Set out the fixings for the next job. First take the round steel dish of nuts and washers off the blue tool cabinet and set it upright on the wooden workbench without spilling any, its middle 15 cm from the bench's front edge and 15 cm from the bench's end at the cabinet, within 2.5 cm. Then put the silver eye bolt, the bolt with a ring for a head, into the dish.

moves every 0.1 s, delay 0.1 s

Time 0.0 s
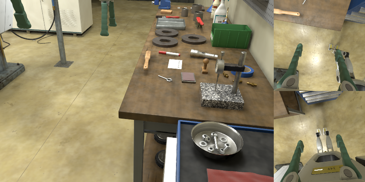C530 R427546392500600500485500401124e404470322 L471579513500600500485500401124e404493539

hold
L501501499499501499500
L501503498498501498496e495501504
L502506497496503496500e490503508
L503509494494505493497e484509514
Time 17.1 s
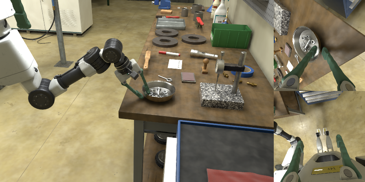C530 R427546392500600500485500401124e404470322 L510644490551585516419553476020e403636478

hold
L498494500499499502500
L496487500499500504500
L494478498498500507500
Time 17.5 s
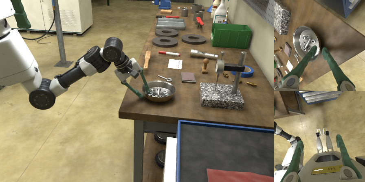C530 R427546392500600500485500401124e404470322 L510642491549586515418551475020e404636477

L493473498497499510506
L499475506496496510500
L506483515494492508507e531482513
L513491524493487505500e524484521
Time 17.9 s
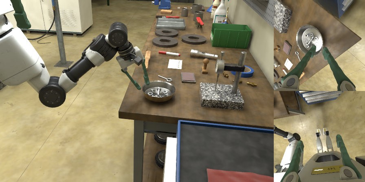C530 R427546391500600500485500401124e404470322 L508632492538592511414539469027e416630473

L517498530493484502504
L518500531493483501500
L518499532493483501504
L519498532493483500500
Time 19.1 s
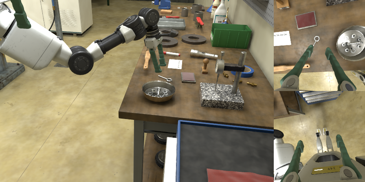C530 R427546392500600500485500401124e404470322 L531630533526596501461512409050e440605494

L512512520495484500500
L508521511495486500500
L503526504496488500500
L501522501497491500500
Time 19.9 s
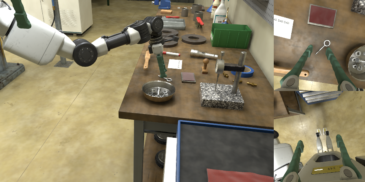C530 R427546392500600500485500401124e404470322 L535643541525597497490500400051e444597498

hold
L500503500
L499506500500501500500
L498509500
L498509499500501500500
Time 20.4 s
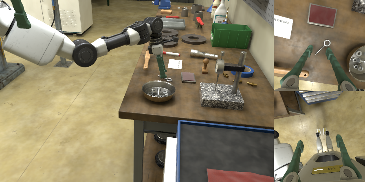C530 R427546392500600500485500401124e404470322 L535644541525597497490500401051e444598498

L498509499
L498507499500501500500
L499505500500501500500
hold
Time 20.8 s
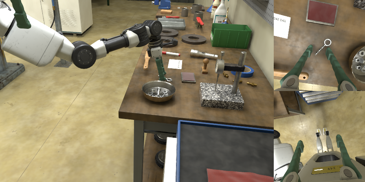C530 R427546392500600500485500401124e404470322 L534647541526597497489500401051e443600497

L499505500500501500490
L499505500500501500490
L499505500500500501490
L499505500500500501490
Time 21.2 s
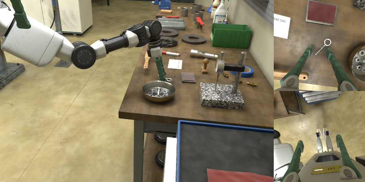C530 R427546391500600500485500401124e404470322 L534647541526596497488500401049e443600497

L500505500500500500460
L500505500500500500490
L500505500500500501490
L501504501500501500471
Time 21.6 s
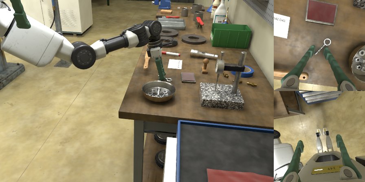C530 R427546391500600500485500401124e404470322 L534647540526597497488500401029e443600497

L501504501
L500504500500500500500
L500502500
hold
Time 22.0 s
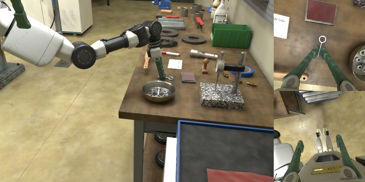C530 R427546392500600500485500401124e404470322 L534647540526597496487500401007e443600497

L500500500
L500497500
L500489500
L500479501
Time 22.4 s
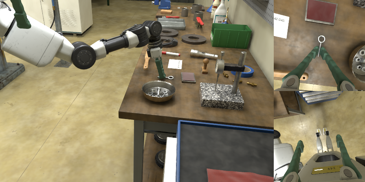C530 R427546392500600500485500401124e404470322 L534647540525597497488500401005e443600497

L500474501
L500472501
L500477501
L501486501
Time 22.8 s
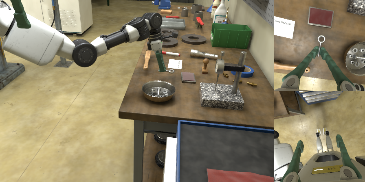C530 R427546392500600500485500401124e404470322 L534636541526597497488500401005e444598498

L501493500
L500497500
hold
hold
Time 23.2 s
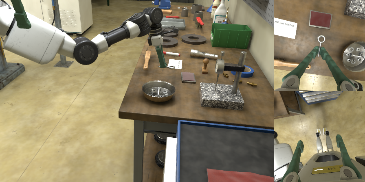C530 R427546392500600500485500401124e404470322 L534632541526597497488500401005e445596499

hold
L499500495500499500500
L496500488500497499500
L492499477500494497500
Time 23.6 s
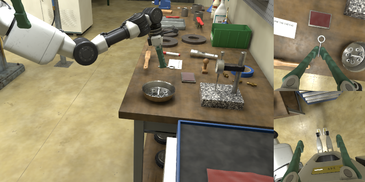C530 R427546392500600500485500401124e404470322 L534632539526597497489500401005e444596499

L488498466500492496500
L485499457500490496500
L483500451499488496500
L484501449498488495500
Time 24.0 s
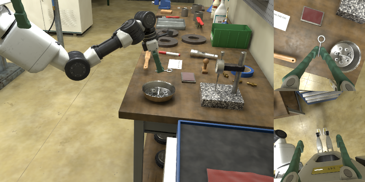C530 R427546392500600500485500401124e404470322 L529631523533594502503501400005e437610491

L485501449498488495500e476523495
L484500449499487495500e477518503
L484500451499488496500
L486506460498491498500
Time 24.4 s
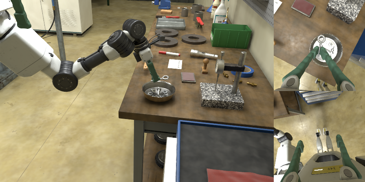C530 R427546392500600500485500401124e404470322 L522631500540591509523499403005e426621489

L490512472498494501500
L495517486498496503500
L498519496499499505500
L499515500499500504500
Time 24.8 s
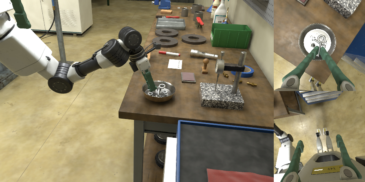C530 R427546392500600500485500401124e404470322 L519637490537592510531498405005e421624490

L500510500500500502500
hold
hold
L500500501
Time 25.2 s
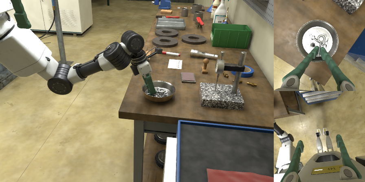C530 R427546392500600500485500401124e404470322 L518641490534593510531499405005e421624488

hold
hold
hold
L499500500500500500514
L500500500500500500511
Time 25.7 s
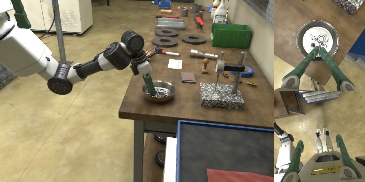C530 R427546392500600500485500401124e404470322 L518641490534593510531499405005e421624488

L500500500
hold
L500498500
L500494501500500499500
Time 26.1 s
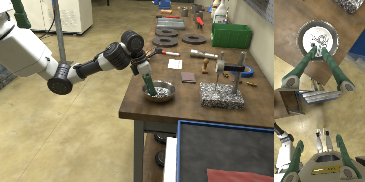C530 R427546392500600500485500401124e404470322 L518641490534593510531499405017e421624488

L500486500500500497500
L500478500501500495500
L500472500501500492532
L500469500501500489500
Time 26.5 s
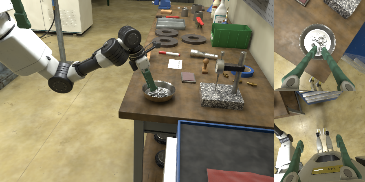C530 R427546392500600500485500401124e404470322 L518633490540591511531498405017e422624490

L497467499501500487540
L493466499502500486540
L491468500502500487540
L491473499501500489540
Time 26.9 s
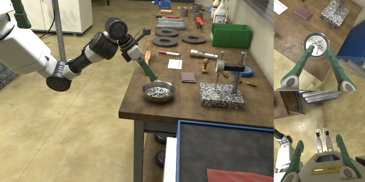C530 R427546392500600500485500401124e404470322 L517620490555582513530495405046e418625495

L492480499501500492540e493500513
L495486499501500495540e496499510
L498492500500500497535e498499505
hold
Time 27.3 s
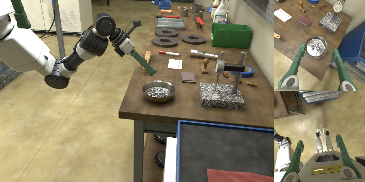C530 R427546392500600500485500401124e404470322 L513610490566574515529493405111e414625501

hold
L500500500
hold
hold
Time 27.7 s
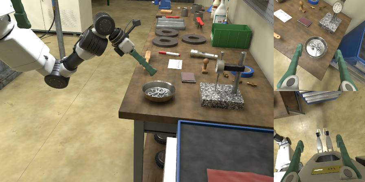C530 R427546392500600500485500401124e404470322 L513610490566573515529493405124e414625501

hold
hold
hold
hold
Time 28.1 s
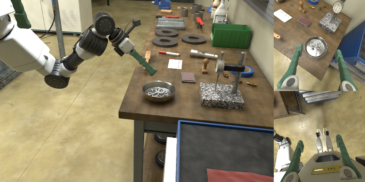C530 R427546392500600500485500401124e404470322 L513610490566573515529493405124e414625501

done
